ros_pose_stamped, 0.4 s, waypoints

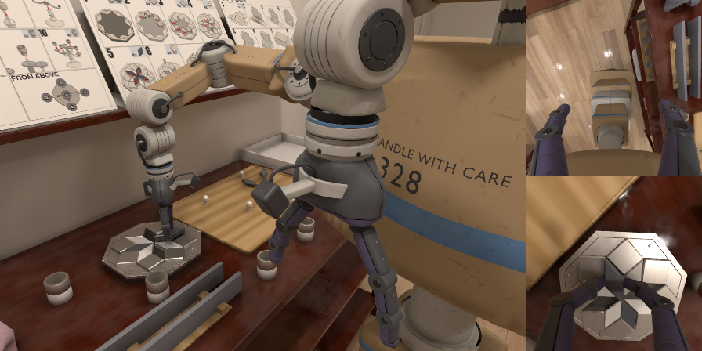R 219 -560 810, -3 2 -100, 50 86 0, 24, tips 0 -21 146, 0 20 147. L 283 -32 1032, 0 0 -100, 0 -100 0, 126, tips 0 75 146, 0 -74 147. Base. Camera 513 140 1276, -59 -70 -40, -77 64 1
right_pose: {position: {x: 0.2194, y: -0.5603, z: 0.8104}, orientation: {x: -0.261, y: -0.965, z: -0.004, w: 0.018}}
right_gripper: {position: 0.0241}
right_thumb: {thumb_x: 0.0000, thumb_y: -0.0207, thumb_z: 0.1460}
right_index: {index_x: 0.0000, index_y: 0.0200, index_z: 0.1467}
left_pose: {position: {x: 0.2835, y: -0.0317, z: 1.0322}, orientation: {x: -1.000, y: 0.000, z: 0.001, w: 0.001}}
left_gripper: {position: 0.1261}
left_thumb: {thumb_x: 0.0000, thumb_y: 0.0746, thumb_z: 0.1460}
left_index: {index_x: 0.0000, index_y: -0.0741, index_z: 0.1465}
base: {forward: 0.0000, left: 0.0000, turn_left: 0.000}

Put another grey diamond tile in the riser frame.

right_pose: {position: {x: 0.2207, y: -0.5614, z: 0.8062}, orientation: {x: -0.265, y: -0.964, z: -0.004, w: 0.018}}
right_gripper: {position: 0.0096}
right_thumb: {thumb_x: 0.0000, thumb_y: -0.0129, thumb_z: 0.1435}
right_index: {index_x: 0.0000, index_y: 0.0087, index_z: 0.1428}
left_pose: {position: {x: 0.2835, y: -0.0317, z: 1.0322}, orientation: {x: -1.000, y: 0.000, z: 0.001, w: 0.002}}
